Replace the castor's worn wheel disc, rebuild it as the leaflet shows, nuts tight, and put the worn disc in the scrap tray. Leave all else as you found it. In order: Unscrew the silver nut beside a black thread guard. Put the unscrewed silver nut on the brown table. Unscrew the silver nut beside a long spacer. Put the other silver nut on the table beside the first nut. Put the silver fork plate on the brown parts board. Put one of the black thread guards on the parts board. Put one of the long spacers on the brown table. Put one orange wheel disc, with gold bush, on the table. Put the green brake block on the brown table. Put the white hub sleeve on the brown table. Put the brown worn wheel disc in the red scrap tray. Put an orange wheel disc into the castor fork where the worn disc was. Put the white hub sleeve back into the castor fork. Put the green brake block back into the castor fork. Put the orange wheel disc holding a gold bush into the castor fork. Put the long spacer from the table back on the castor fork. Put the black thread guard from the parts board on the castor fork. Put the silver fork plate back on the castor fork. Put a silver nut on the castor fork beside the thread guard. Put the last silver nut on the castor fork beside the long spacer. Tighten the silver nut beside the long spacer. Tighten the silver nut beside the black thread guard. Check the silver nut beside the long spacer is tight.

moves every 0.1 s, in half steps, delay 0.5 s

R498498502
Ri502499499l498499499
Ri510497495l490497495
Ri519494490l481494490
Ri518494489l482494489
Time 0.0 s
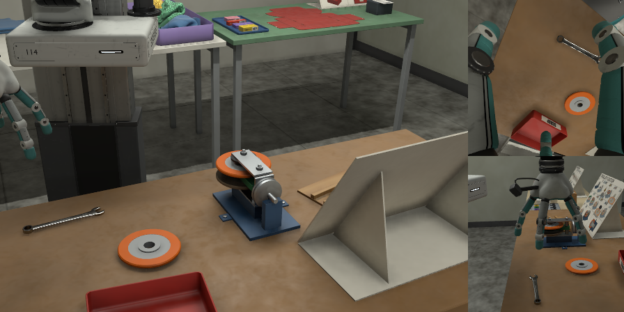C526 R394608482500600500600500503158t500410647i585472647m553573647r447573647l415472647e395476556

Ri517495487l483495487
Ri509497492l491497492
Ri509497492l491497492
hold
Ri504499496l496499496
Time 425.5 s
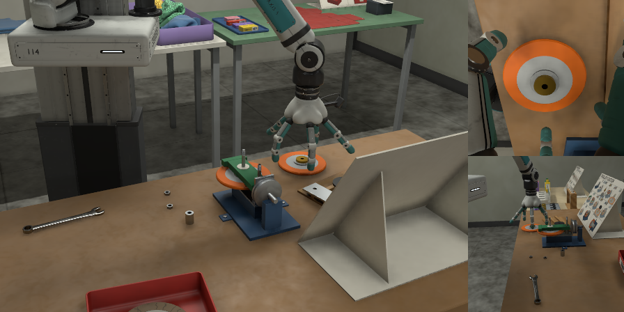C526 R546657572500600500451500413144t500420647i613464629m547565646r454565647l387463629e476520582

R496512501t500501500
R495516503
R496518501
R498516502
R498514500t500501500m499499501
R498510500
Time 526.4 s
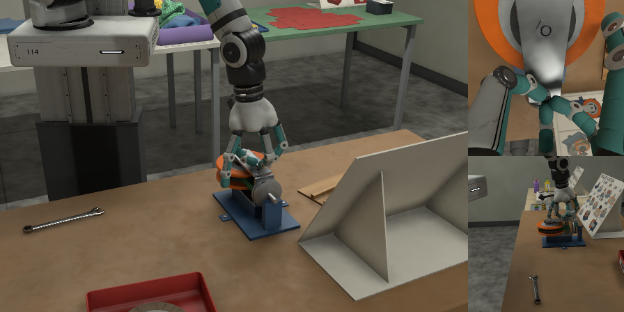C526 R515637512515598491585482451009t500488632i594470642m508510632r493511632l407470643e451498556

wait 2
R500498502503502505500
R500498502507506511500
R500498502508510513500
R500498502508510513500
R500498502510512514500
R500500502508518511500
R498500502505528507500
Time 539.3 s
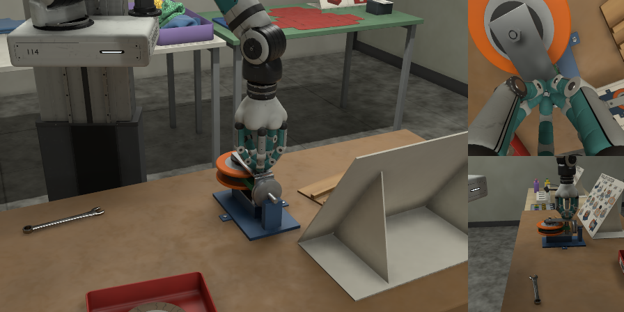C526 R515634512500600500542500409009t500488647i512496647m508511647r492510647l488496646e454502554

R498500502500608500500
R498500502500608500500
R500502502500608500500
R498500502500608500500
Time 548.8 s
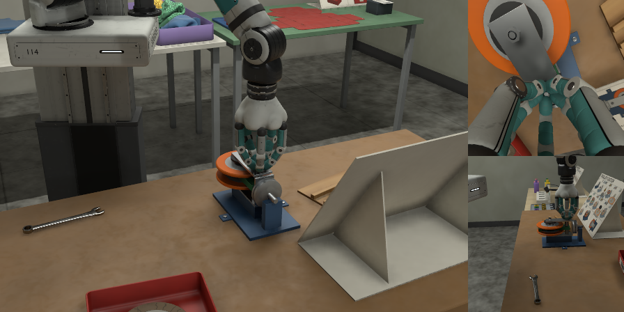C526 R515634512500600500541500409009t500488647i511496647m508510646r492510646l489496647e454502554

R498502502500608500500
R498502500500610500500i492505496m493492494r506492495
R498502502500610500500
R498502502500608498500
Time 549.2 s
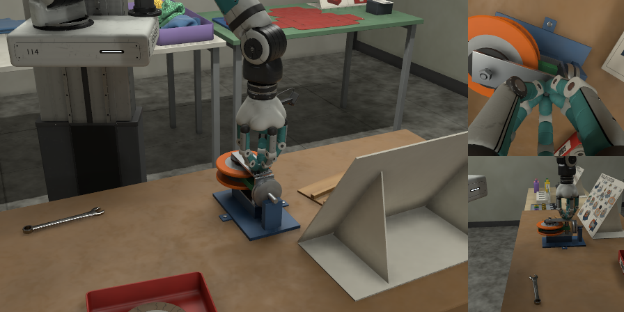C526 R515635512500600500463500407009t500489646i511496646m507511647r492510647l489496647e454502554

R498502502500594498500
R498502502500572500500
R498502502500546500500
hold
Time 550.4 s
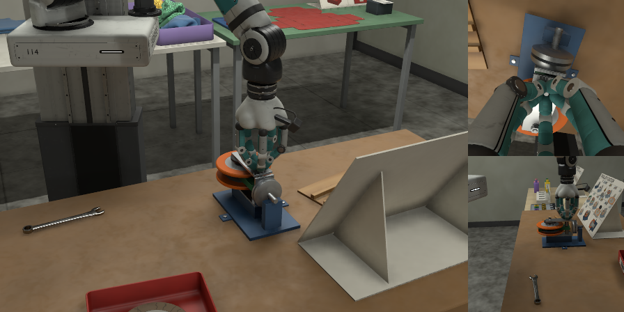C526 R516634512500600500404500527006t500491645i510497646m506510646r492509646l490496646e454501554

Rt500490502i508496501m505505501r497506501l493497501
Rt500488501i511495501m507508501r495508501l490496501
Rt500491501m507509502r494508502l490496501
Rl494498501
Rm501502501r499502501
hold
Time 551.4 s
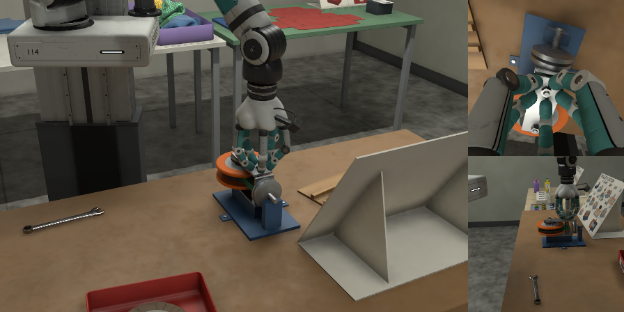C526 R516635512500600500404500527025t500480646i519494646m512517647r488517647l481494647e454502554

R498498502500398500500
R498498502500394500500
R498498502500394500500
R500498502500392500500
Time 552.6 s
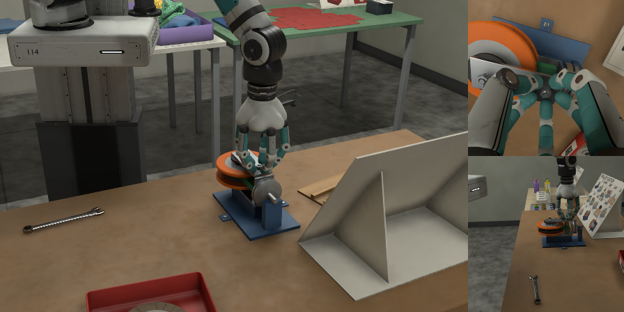C526 R516635512500600500495500400025t500480646i519494646m512517647r488517647l480494647e454502554

R499496504498392500500
R500496502498392500500
R498498502500392500500
R498498502500392500500
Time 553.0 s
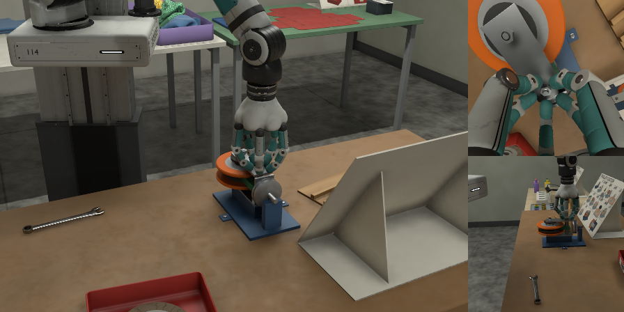C526 R515635512500600500568500427025t500480646i519494646m512517647r488517647l480494647e454502554

R498498502500392500500
R498496502498392500500
R498498502498394500500
R497498504500394502500
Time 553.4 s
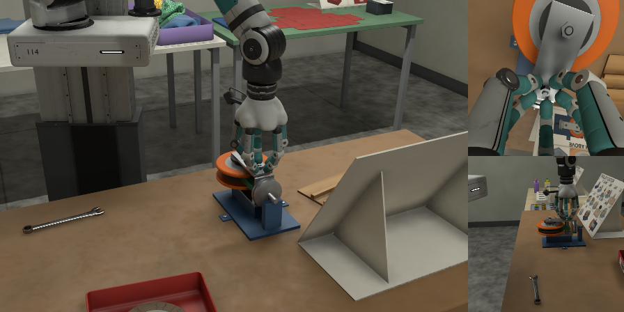C526 R515635512501600500600499498024t500480646i519494646m512516646r488517647l480494647e454502554

R497498504500392502500
R498498502500392500500
R498498502500392500500
R498498502500392500500
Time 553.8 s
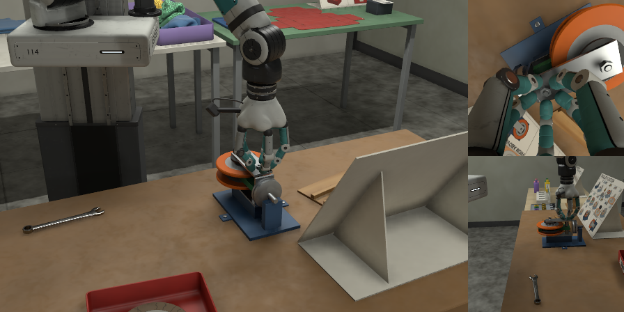C526 R515635512501600500571500570024t500480646i519494646m512516646r488517647l480494647e454501554

R498498502500402500500
R498498502500424500500
R498498502500450498500
R498496502500478498500
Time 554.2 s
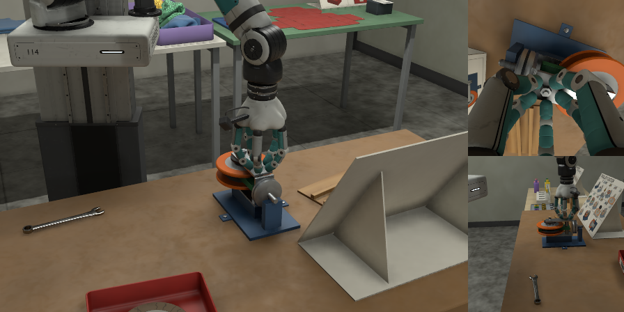C526 R515635512500600500499500600024t500480646i519494646m512516646r488517647l480494647e454502554

R496496501498494500500
hold
hold
Rt500502500i498501500m498498500r502497500l503501500
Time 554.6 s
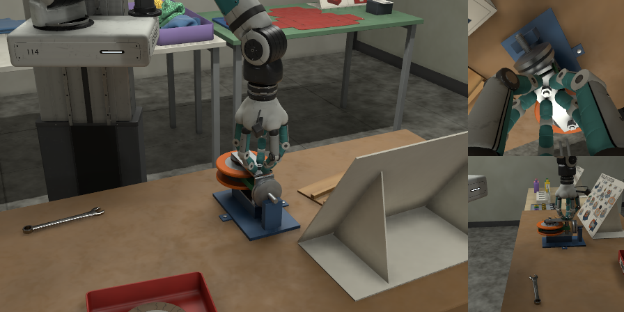C526 R516635512500600500445500583024t500480646i519494646m512516646r488517647l480494647e454502554

Rt500504500i496501500m497496500r503495500l505502500
Rt500504500
Rt500504500i496502500m497496500r503495499l505502499
Rt500504501i496502501m497496500r504495500l505502500
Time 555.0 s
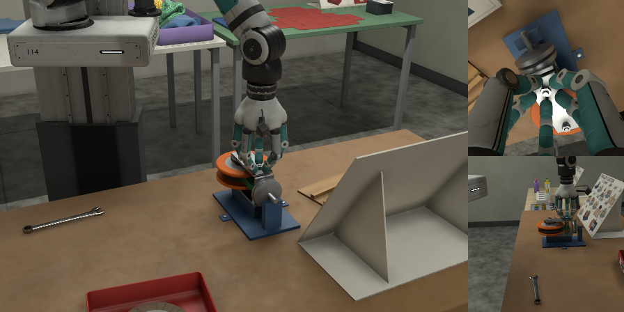C526 R515635512500600499442500582024t500480646i519494646m512516646r488517647l480494647e454502554

Rt500504500i496502500m497496500r503496500l505501500
Rt500505500i495502500m497496500r500500499l500499500
R498502502t500502499i498501499m499498499r501498498l502500499
Rt500504497i494502496m496495496r505493496l507503496
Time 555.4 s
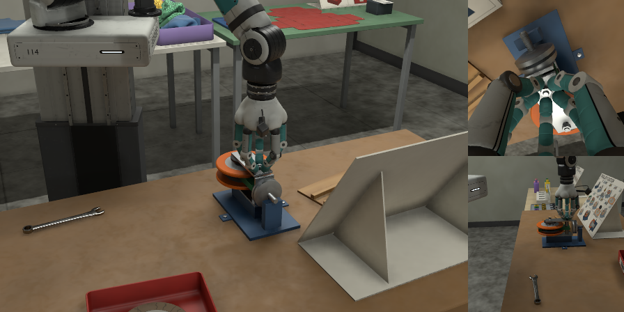C526 R515635512500600499442500582015t500484646i515495646m509513647r491512647l485495647e454502554

R498504502t500507496i490503494m493491493r508489494l512504494
Rt500507496
R498504502
Ri491502495
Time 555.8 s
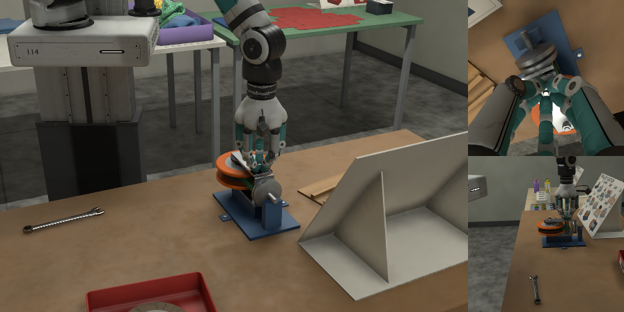C526 R515635512500600499442501582010t500487648i513496648m508511648r492511647l487496647e454502554

hold
R498504502500510500500
R498504502500532500500
R498504502500552500500
R498504502500564500500
R498504502500570500500
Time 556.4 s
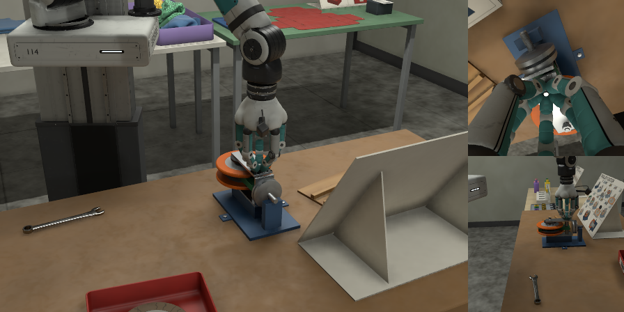C526 R515635512500600499442501582008t500487646i512497647m507510647r493510647l488497647e454502554

R498504502500572500500i491503495r505490494l510502494
R498506502500572500500
R498504502500572500500
R498504502500574500500
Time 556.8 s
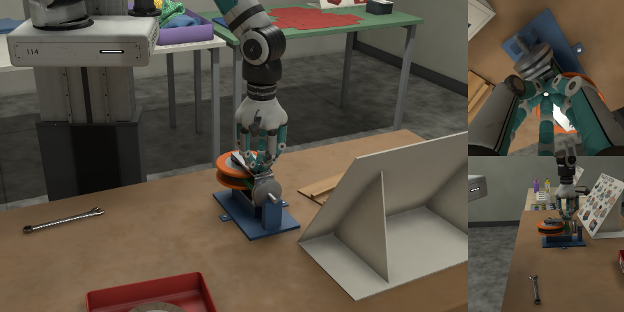C526 R515635512500600499466501594008t500487647i512496647m508510647r494510647l488497647e454502554

R498504502500574500500
R498504502500572498500m492493494r504490495l510501495
R498506502500572498500
R498504502500572500500
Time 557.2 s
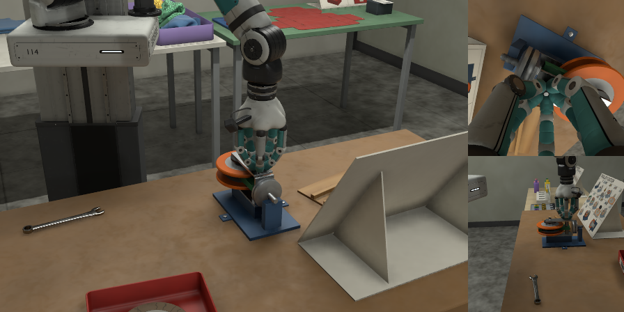C526 R515635512500600499518501598008t500487647i512496647m508509647r494510647l488497646e454502554

R498504502502572500500
R498504502502574500500
R496506501500574500500
R496506501500572500500i491504495m494494495r503490495
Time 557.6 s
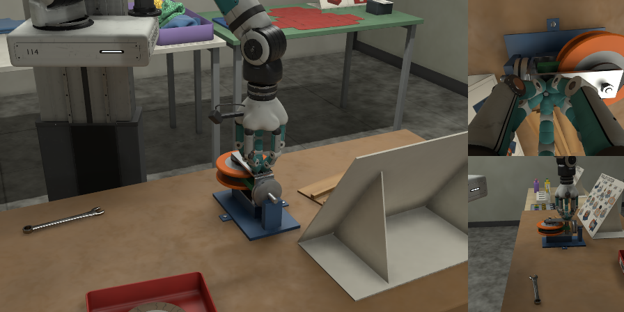C526 R515635512501600499566500576008t500487647i512496647m507509646r494510647l488496647e454502554

R496504501500572500500
R498504502500574500500
R497504504500574500500
R497504504500572500500
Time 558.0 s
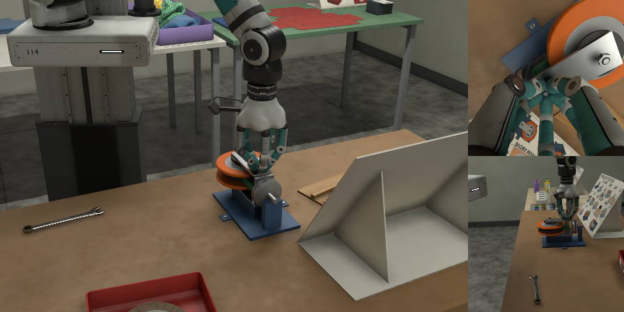C526 R516635512500600500595500531008t500486647i512496647m507509646r494509647l488496647e454502554

R497506504500572500500
R495506503500572498500
R495504503502572498500t500508496i491502495m495494496r504491495
R497504504502574500500
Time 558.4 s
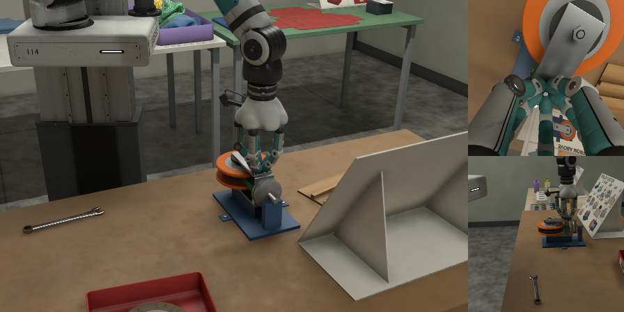C526 R516635512500600499598500479008t500486647i512496647m507509646r493509647l488496647e454502554

R497506504500574500500
R497506504500572500500
R497504504500572500500
R497504504500574500500m496494497l511503494
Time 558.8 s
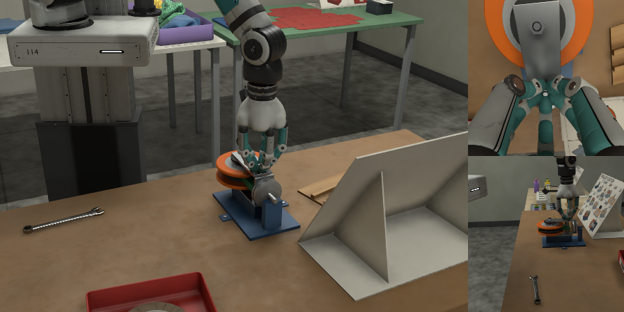C526 R515635512501600499574499432008t500486647i512497646m506509646r493509647l488496647e454502554

R497504504500574500500
R497506504500572498500
R497504504500572498500
R497504504502572500500
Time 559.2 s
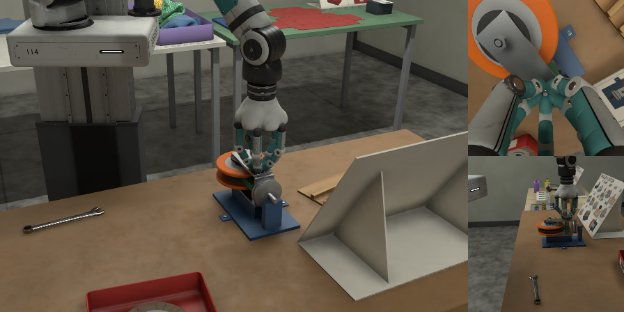C526 R515635512500600499529499404008t500486647i512496646m506509646r493509647l488496647e454502554

R497504504502574500500
R497506504500574500500i492501496m496494496
R499504504500572500500
R499504504500572498500
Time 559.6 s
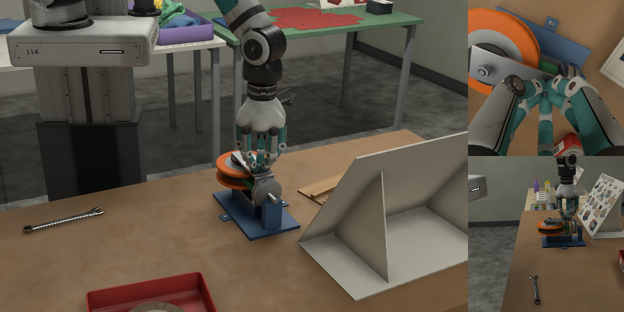C526 R515635512500600499476499403008t500487647i512497646m506509646r493509647l488496647e454502554

R499504504500574498500
R499506504500574500500
R500504502500572500500
R500504502500572500500
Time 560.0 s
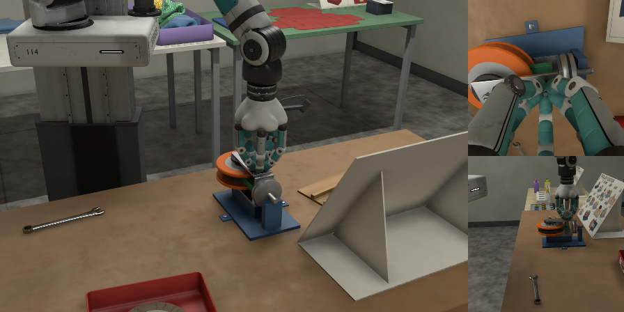C526 R515635512500600500430500429008t500487647i512496646m506509646r493509647l488496647e454502554

R500504502500570500500
R500504502500562498500
R500504502498548498500
hold
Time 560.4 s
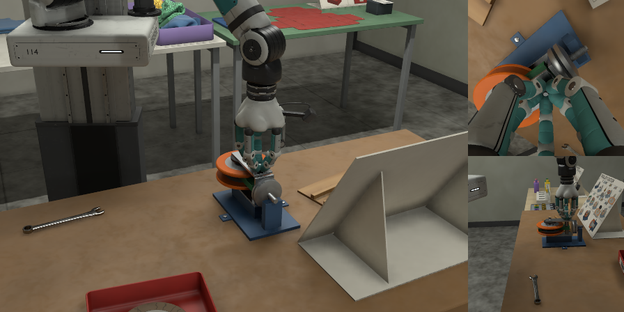C526 R515635512500600500403500474008t500487647i512496646m507509646r493510647l488496647e454502554

R500504502500508500500
hold
hold
R498498502
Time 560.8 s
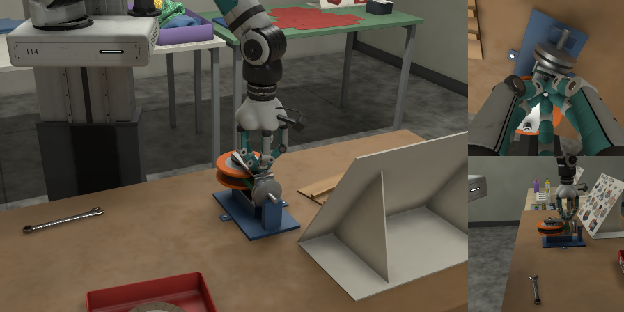C526 R515635512500600500402500521008t500487647i512496646m507509646r494510647l488496647e454502554

hold
Rt500508495m496495496r504490494l512503493
Rt500507496i494500497m497496498r503491495l510502495
R498498502
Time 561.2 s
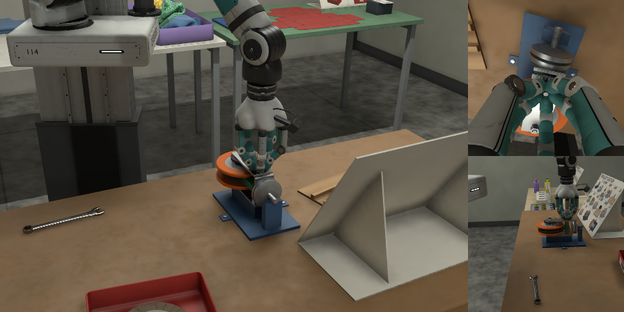C526 R515635512500600500404500528008t500487647i512496646m507509646r493510647l488496647e454502554

Rt500502500i495501497m497496497r505494496l505502497
hold
hold
Rt500502499m497496497
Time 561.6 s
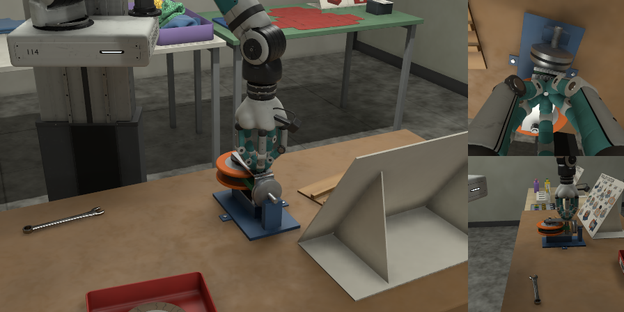C526 R515634512500600500404500528004t500490645i510497646m506508646r493509647l491497645e454501554

Rt500498499i498500498m499499498r502497497l501501498
Rt500493501i505498501m503505501r497504500l494498501
Rt500489502i509496502m506509502r494509501l490497502
Ri509496502r494510501l490497502
Rr495508501l492498501
Rm502503501r498503501l497499501
Ri501500500l499500500
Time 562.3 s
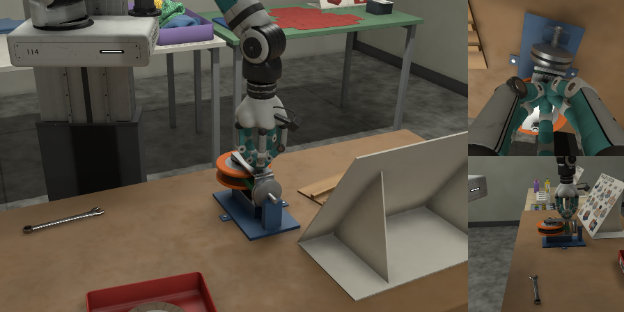C526 R515634512500600500404500528003t500490644i510497645m506507644r494507645l491497645e454501554

R498498502500496500500
R500502502500478500500
R500506502500454500500
R500504502500426500500
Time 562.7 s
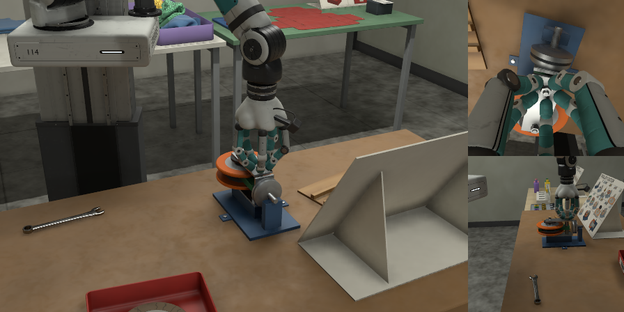C526 R515635512500600500404500528023t500480646i518494646m511515646r488517646l481494646e454502554

R498502502500404500500
R496502501500394500500m501500500
R495502503500390500500
R495502503500390500500
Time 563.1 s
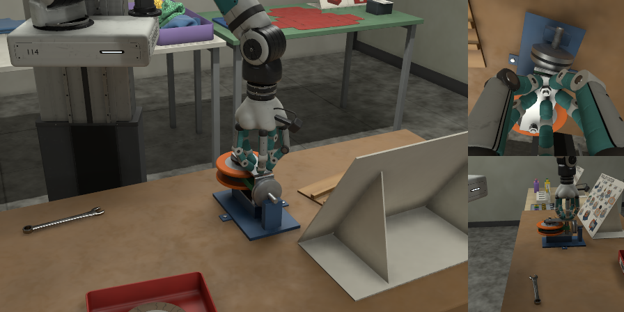C526 R516635512500600500401500517024t500480646i519494646m512516647r488517647l481494646e454502554

R495502503500392500500
R495502505500392500500t500499501i495497499
R495500507500390500500i494497499l499500501
R495500509500390502500t500498501i492494498r500502501
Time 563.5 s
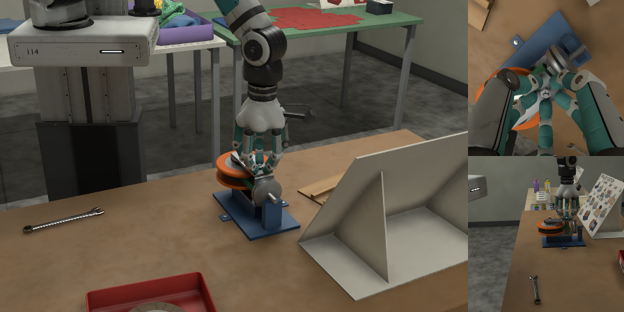C526 R516635512500600500414500449023t500480646i521494647m511516646r488516646l481494646e454502554

R495502509500390502500i491490498r500501500
R494502511502390502500i490485499
R495502505500390500500i498494500
R498502500500392500500t500498501i502499501
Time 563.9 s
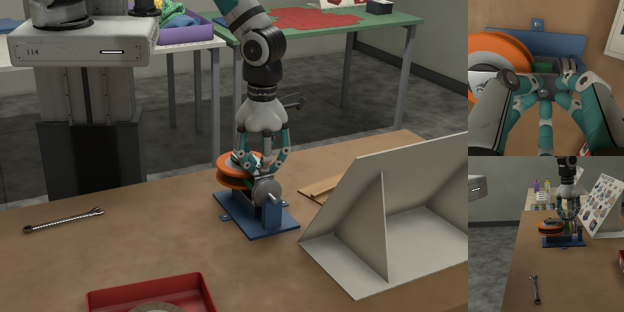C526 R516635511501600499476499403023t500481646i525502647m512516646r488516646l481494646e454502554

R498500500500392500500
R498500502500390500500t500498501
R498500502500390500500
R498500502500392500500i501500500l499500500
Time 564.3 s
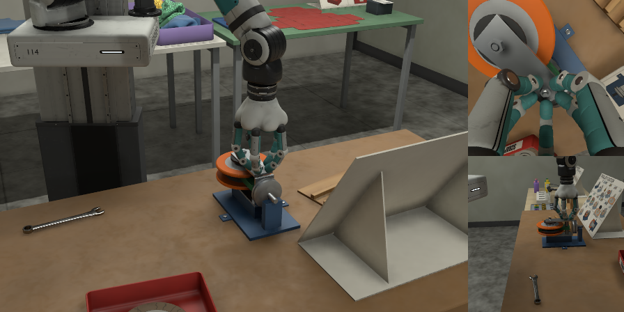C526 R516635512500600500554500416024t500480646i517493646m512516646r488517646l481494647e454502554

R496500499498392500500
R496500501498392500500
R498500502500392500500
R498500502500392500500
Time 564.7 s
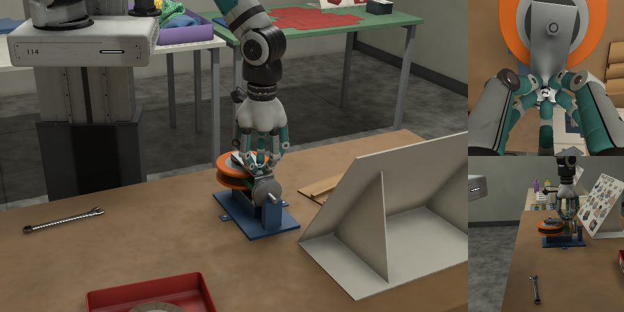C526 R515635512500600500598500480024t500480647i519494646m512516646r488517646l481494647e454502554

R498500502500390500500
R498500502500390500500
R498502502500392500500
R495500503500392500500l502503499
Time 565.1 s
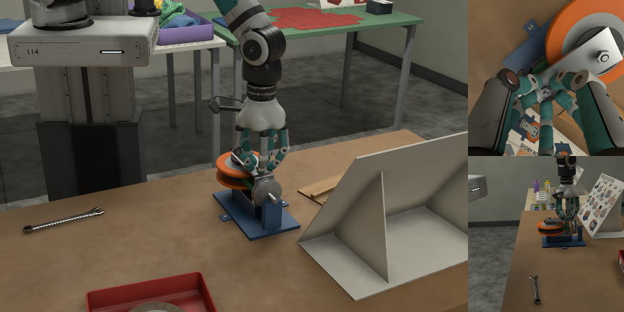C526 R515635512500600500583500556025t500479647i519494646m512516646r488517646l481494647e454502554

R495500507500394500500t500499500l503505498
R495500507500414500500t500501499l504506498
R495500509500438500500l503510498
R495500509500464500500t500501500r500500501l502513499
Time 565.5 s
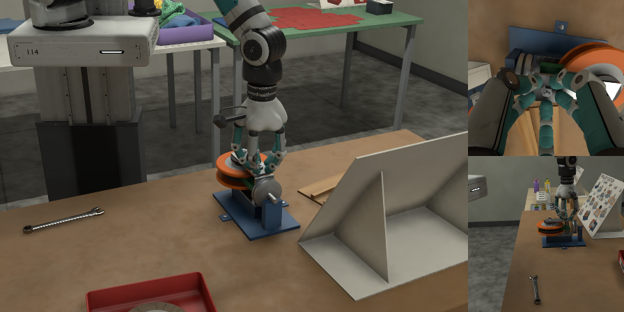C526 R516635511500600500517500598025t500480647i519494646m512516646r488517646l478491648e454502554

Rl501516498
Rm501500501l500519498
Rl500520498
Rr499501501l499522498
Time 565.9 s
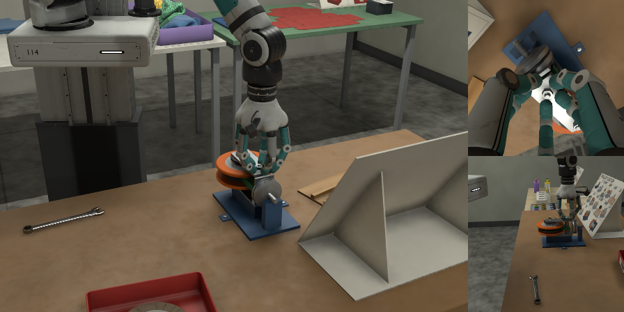C526 R516635511500600499452501588024t500479647i519494646m512516646r488516646l482481647e454502554

R494498511l499523497
Rl499525497
R494498511l499526496
Rm500501500l499499501
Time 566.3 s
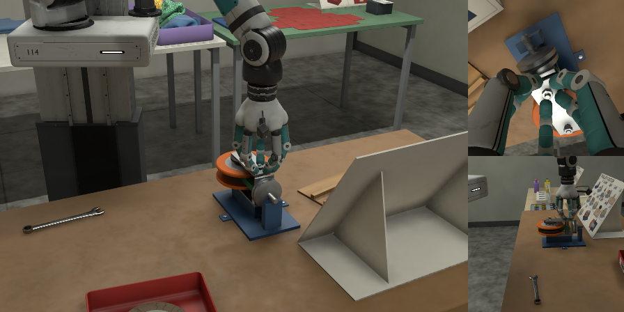C526 R516635511501600499443501582024t500480647i519494646m512516646r488516646l484480647e454502554

Rl497496502
Rr500500499l499491502
hold
Rr500499499l500495501
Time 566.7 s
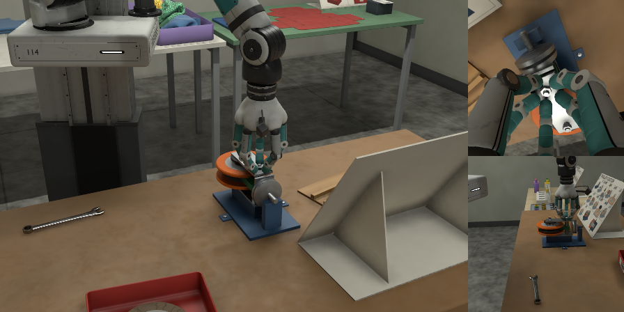C526 R515635512500600500443501582024t500480647i519494646m512516647r488517647l482504644e454501555

Rt500502500i499500501m499498500r501498500l501499501
Rt500505500i496501500m497496500r503496500l504501500
Rt500505500i495502500m497496500l505501500
Rt500506500i495502500m497495500r503496500l505501500
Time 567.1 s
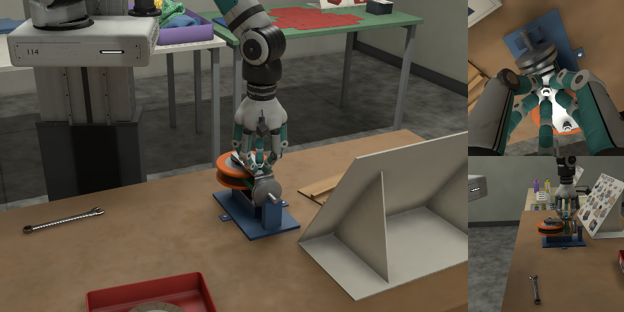C526 R515635512500600500443500582025t500480647i519494646m512517647r488517647l481496646e454502554

Rt500506500i495502500m497495500r503496500l505501500
Rt500506500i495502500m497495500r503496500l505502500
R498500502t500500499i499500499m499499499r503496499l506502499
R498504502r501499500l506502500
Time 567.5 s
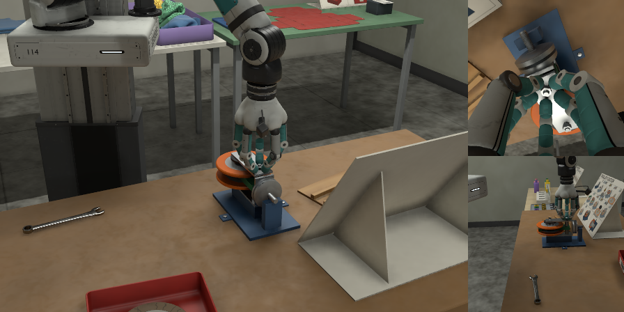C526 R515635512500600500443500582017t500484647i516495647m510514647r490514647l484495647e454502554

R498506502t500506497i493502497m496494496r503496497l505502497
Rt500510496i488504494m493490494r506492494l509503493
R496506501t500510496i487504494m492489494r506491494l509503493
R495506503
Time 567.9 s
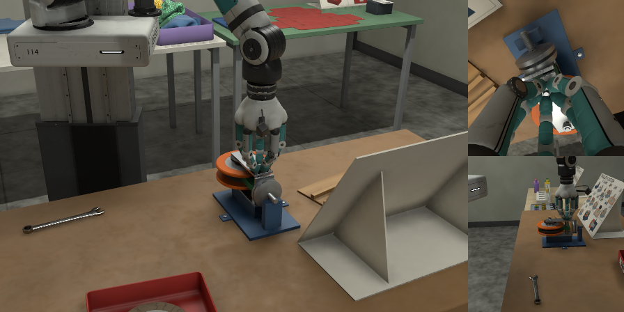C526 R515635512500600500443501582010t500487648i513496648m508511648r492510647l488496648e454502554

R495506503500504500500t500508496r506493495l509502495
R495508503500522500500t500507497i491503495m494491495r505494496l507501497
R495508503502544500500
R495506503502560500500
R495506503500568500500
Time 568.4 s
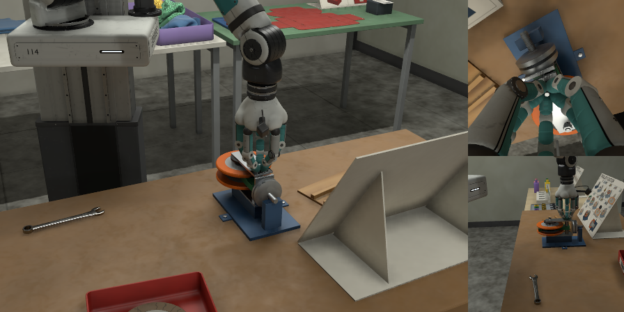C526 R516635512501600500443501582008t500489647i512496647m508511647r493509646l490497646e454502554

R495508503500572500500
R495508503502572500500
R495508503502572500500
R495506503500572500500
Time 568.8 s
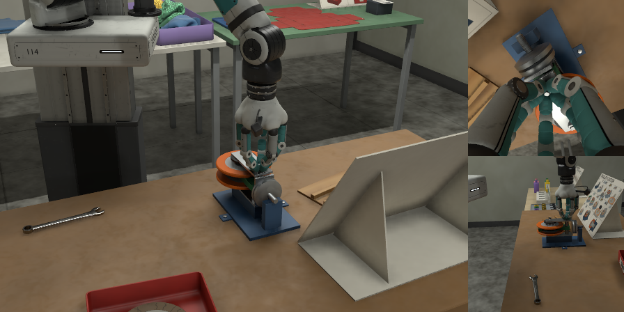C526 R516635512501600500462500592008t500489647i512496647m508511648r493509646l490497646e454502554

R495506503500574500500t500508496m493490494r505495497l506501497
R497508504502574500500
R497508504502572500500
R497506506500572500500t500508495i490504494l505502497
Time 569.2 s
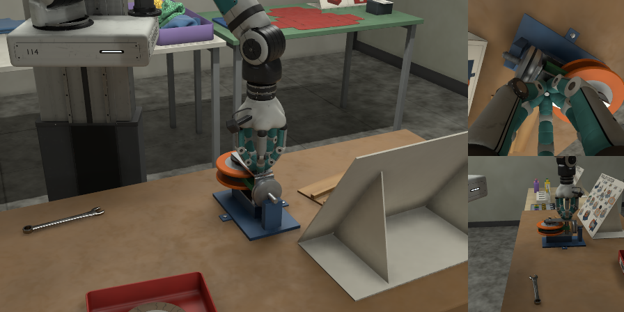C526 R516635512501600500513500599008t500489647i512496647m508511648r493509646l490497646e454502554

R497506506500574500500
R497506504500574500500
R497508504502572500500
R497506504502572500500
